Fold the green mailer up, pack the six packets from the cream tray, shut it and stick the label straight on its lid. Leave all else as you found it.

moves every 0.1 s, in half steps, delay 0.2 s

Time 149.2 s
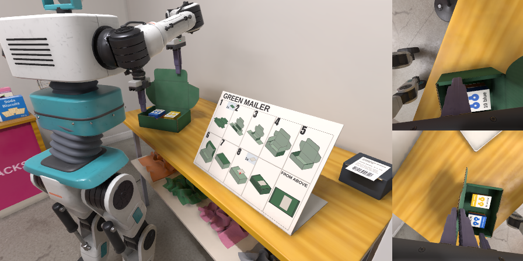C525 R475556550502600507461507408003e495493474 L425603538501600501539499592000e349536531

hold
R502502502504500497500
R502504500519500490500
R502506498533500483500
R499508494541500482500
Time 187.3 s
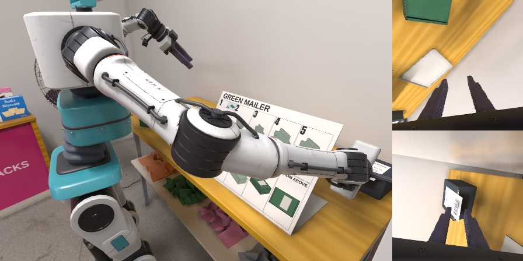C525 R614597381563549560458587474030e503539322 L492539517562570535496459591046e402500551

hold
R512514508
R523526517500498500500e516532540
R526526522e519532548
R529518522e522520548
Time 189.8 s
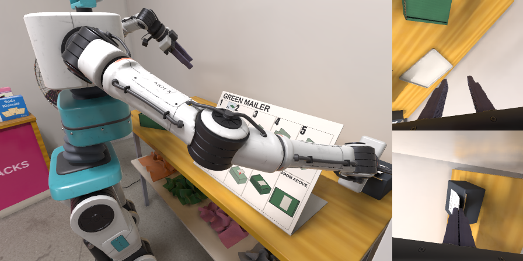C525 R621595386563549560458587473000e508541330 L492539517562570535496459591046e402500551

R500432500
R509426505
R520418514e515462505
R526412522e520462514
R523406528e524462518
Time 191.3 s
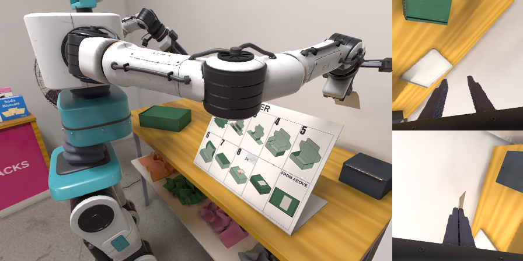C525 R610548421556550566460586468000e514520330 L492539518562570535496459591046e402500551

R439486587500490500500
R440488585500490500500
R441488584500488500500
R441488584502488501500e517492533
R442486582503488500500
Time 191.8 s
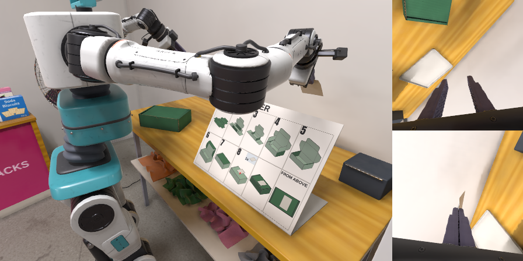C525 R593544445549550572464586464000e517520336 L492539517562570535496459591046e402500551

R445486579501490498500
R449488575500492500500
R459492557500492500500
R472496536
R486498517
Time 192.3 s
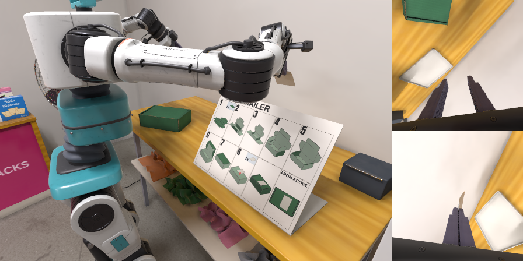C525 R579541466542550576468586462000e521519346 L492539518562570535496459591046e402500551

hold
R499500502
hold
R499500502 L499500502
R489500506500498500500 L489502506499502502500
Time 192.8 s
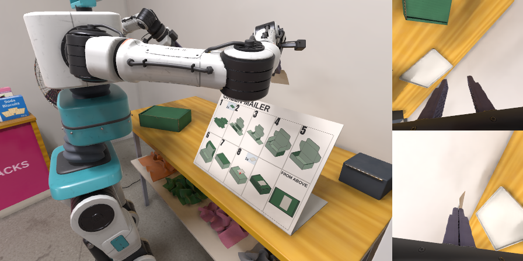C525 R577541468542549576468587462000e521519347 L492539517562570535496459591046e402500551

R475502513 L479506516499502504500
R458502524501496498500 L464514530496504507500
R445502537501496498500 L449518541494506510500
R431506549503494500500 L435522555491508513500
R421510556504494498500e506508529 L424526564493510515500
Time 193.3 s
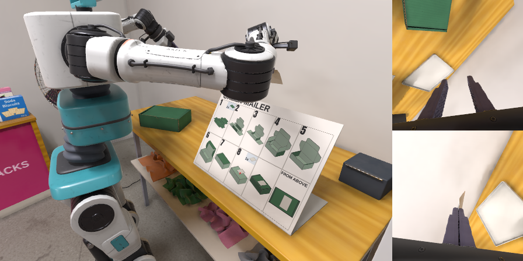C525 R568541473540549578469587461000e522520349 L485542524559574531501461592046e389503553

R416510557504494498500 L420528566493510515500
R415506556503492497500 L418528564491510516500
R412508556501492498500 L417530563493510518500
R411510558503492500500 L417532563493510518500
R411510558504492498500 L419536560491510516500
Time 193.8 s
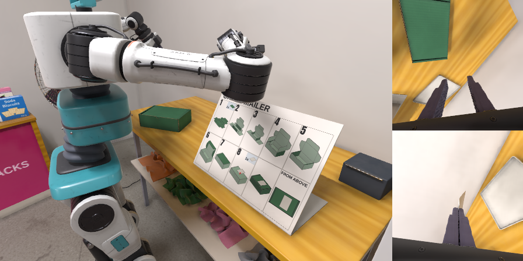C525 R545543489536546582474589462000e523524360 L463550541550584519516470594046e358511547

R412510556504494498500 L422540554491510516500
R412516556501494498500 L423550544490510518500e456516468
R411524555501492498500 L422560536487510518500
R412530551504492498500 L424568527487510518500
R413534546504494498500 L428574520487510518500
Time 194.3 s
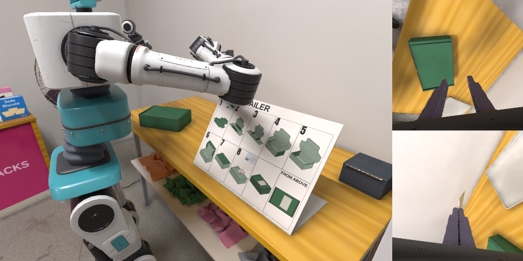C525 R520548505531543585477590463000e522532377 L440562555538592505529483594046e343515538

R414542545501494498500 L439566513487508515500
R417546547501492498500 L448556511488508514500
R417544545504492498500 L464540508492506509500
R415540540504494498500e466534552 L475526505495502506500
R415540540503494500500 Le500504497
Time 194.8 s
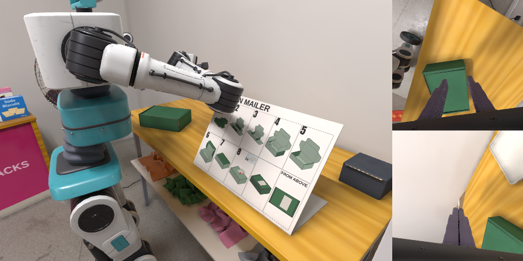C525 R496559518526540588481591464000e515543393 L425579559525596491538498593046e339514535

R415540543503492500500 L497504500
R414542542503492497500 L500500500
R413542534503494497500
R412544519504496498500
R415546506504496498500
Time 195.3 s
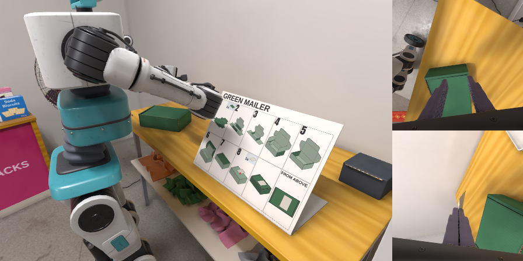C525 R472570529521537590485593465000e502553407 L423580559524597490538500593046e338515534

R427542493504498498500
R439536485
R458528485503498500500
R474520488
R487510494
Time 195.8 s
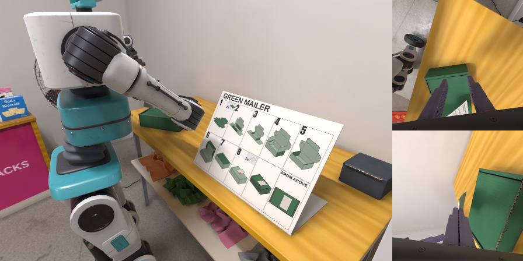C525 R454581527520534592487594469000e491563410 L423580559524597490538500593046e338515534

hold
hold
hold
R510506501500502500500 L516506490502502504500
R516516503 L537512479504502511500
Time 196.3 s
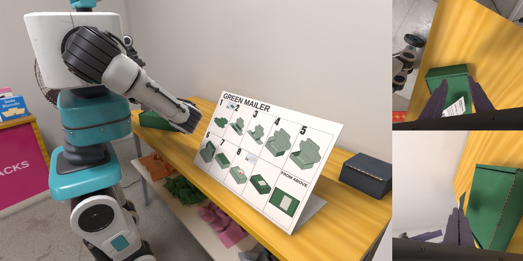C525 R452582527519533592487594469000e490564409 L423580559524597490538500593046e338515534

R515528505e501502496 L557520467507500516500
R507536504e498504496 L572524459507500519500
R501536498 L577528453509500521500
R498534493 L577532453509500521500
R495532490 L573540455507500516500
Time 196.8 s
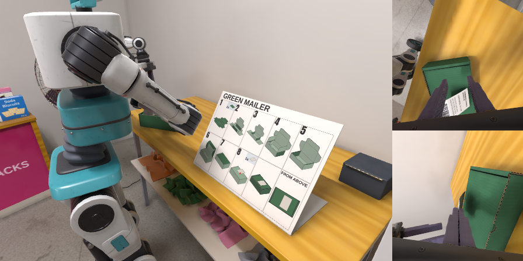C525 R454590527520533592487594469000e490566408 L441587548507600497538500592046e359513547

R494532492 L564548460505500510500
R497530492 L547546469502500504500e572506512
R497528492 L534538479e549504505
R497522492 L519526490501500498500
R498518493 L505520497
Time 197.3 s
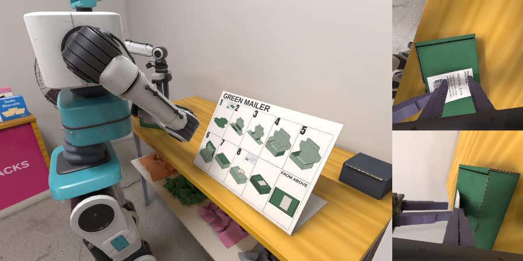C525 R453598525520533592487594469000e487569405 L455598540499600500538501592046e383515553

R500510497 L502518501
L502522501
R500500500 L500520500
R500500500500500500514 L500516500
R500496500500500500512
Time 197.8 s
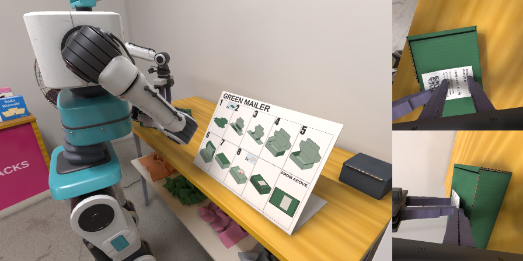C525 R453601524520534592487594468000e487570404 L456603539499600500538500592046e385517553

hold
hold
hold
hold
hold
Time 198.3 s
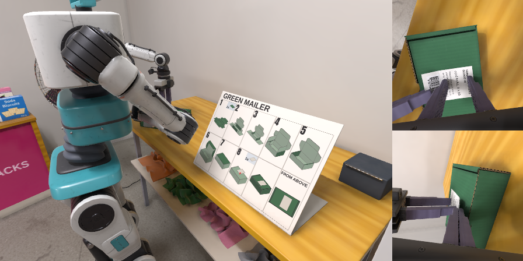C525 R453601524520535592486594468000e487570404 L456603539500600500538500592046e385517553

hold
hold
R500500494
R498498487
R495494478
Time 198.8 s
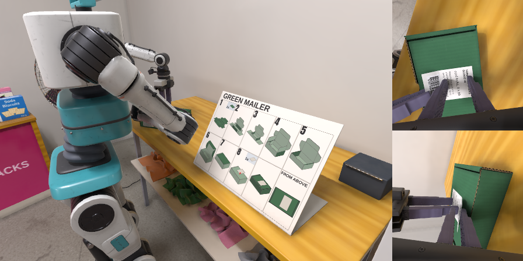C525 R453600523520534592487594469012e487570404 L456604539500600501538499592046e385517553

R499488470500500500508
R516482466499502502500 L497498495
R537478466496502502522e541482474 L494490489
R561474466493500502500e559468469 L493492481
R576474467492498503516e565458461 L491502477
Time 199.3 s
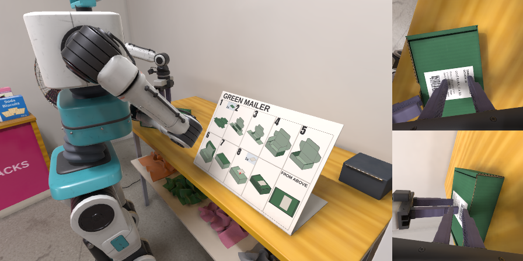C525 R456596515521535591486593467034e493569398 L455603538500600501538500592046e384516553

R582472478489496504500e568444466 L492512485
R583466489486494504517e568428476 L497514495
R579458500482492506500 L497500495
R579452507481490507516 L495492488
R575450511481488507500 L494494482
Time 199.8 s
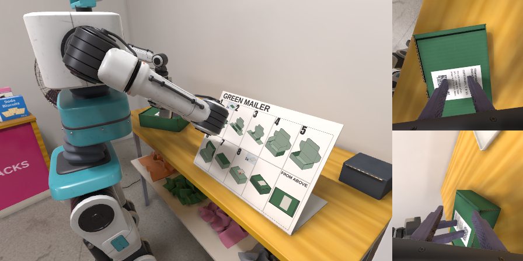C525 R478587510515547587484588455067e512551390 L454604534500600501538499592046e384517553

R567452510481488507507 L491500479
R552462507485492505500 L493510486
R534478503489494504500 L497512495
R517492502 L498492499
L494472500499500502505
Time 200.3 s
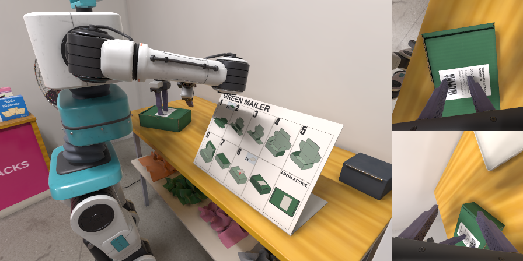C525 R494575512505560580485580441090e521526390 L452604531500600501538499592046e383517553

L484448510500496500500
L465436520500492500517
L443440533500488500500
R500500500 L425450541500486500512
L417456545499484502500
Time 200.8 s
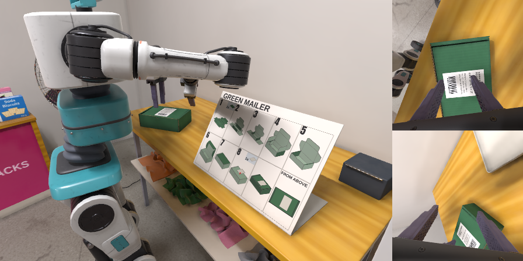C525 R495575513504560580484579441090e521525390 L444591535500600501533499594063e372514551

L418456546499482502511
L421456543500482500500
L426458540500484500505
L443468533500488503500e455508469
L461480524500492503500e476508482
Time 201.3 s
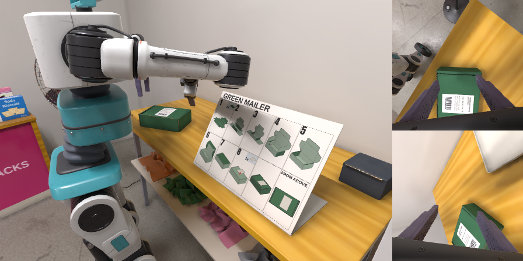C525 R495575513504560580484579441090e521525390 L422578547501600500517500598090e347513541

L481492513e488506490
L495498503
hold
L500500500500498500500
hold
